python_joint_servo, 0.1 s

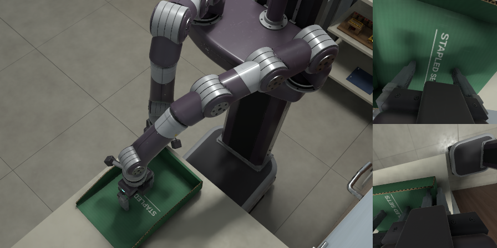R joints -21 67 -9 116 -16 4 131, 406 -63 902, 4 0 -100, -100 8 -4, 14. L joints -21 91 -6 48 0 49 109, 568 -7 877, -1 0 -100, 100 -3 -1, 94. Torso joints 852. Base. Camera 964 441 2192, -44 -32 -84, -65 76 5
right.servo_j([-0.362, 1.167, -0.153, 2.033, -0.277, 0.063, 2.288])
right.gripper.move(0.014)
left.servo_j([-0.367, 1.581, -0.113, 0.831, 0.005, 0.855, 1.904])
left.gripper.move(0.094)
torso.move(0.852)
base.move(0.000, 0.000, 0.000)

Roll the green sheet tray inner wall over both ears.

right.servo_j([-0.347, 1.173, -0.171, 2.018, 0.039, 0.136, 1.950])
right.gripper.move(0.000)
left.servo_j([-0.369, 1.588, -0.103, 0.838, -0.005, 0.821, 1.910])
